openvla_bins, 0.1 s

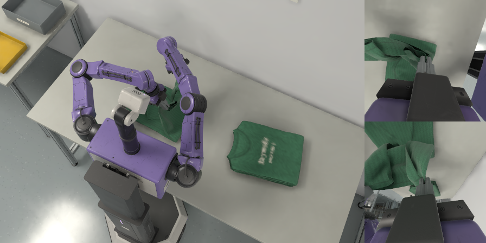R 0 -214 1840, 34 64 69, 48 -75 46, 4. L -80 -72 1768, 40 52 75, -42 83 -36, 4. Base. Camera 2582, 1 -45 -89

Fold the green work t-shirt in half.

133 130 128 128 129 130 4 131 129 128 128 130 131 4 128 128 131
